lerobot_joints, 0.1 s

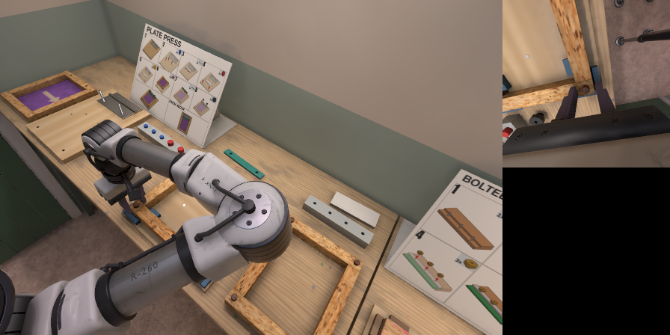R joints 33 108 -87 135 -75 79 9, 510 196 55, 0 -1 -100, -100 -4 0, 34. Torso joints 595. Base. Camera 390 -248 644, 55 39 -74, 65 -76 8
{"j1.pos": 33.3, "j2.pos": 107.8, "j3.pos": -87.4, "j4.pos": 135.3, "j5.pos": -75.2, "j6.pos": 79.4, "j7.pos": 8.8, "grip.pos": 31, "t1.pos": 595.1, "forward.pos": 0.0, "left.pos": 0.0, "turn_left.pos": 0.0}

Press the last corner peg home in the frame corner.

{"j1.pos": 34.0, "j2.pos": 109.1, "j3.pos": -82.9, "j4.pos": 134.5, "j5.pos": -71.1, "j6.pos": 81.8, "j7.pos": 8.0, "grip.pos": 39, "t1.pos": 594.2, "forward.pos": -0.1, "left.pos": 0.0, "turn_left.pos": 0.0}
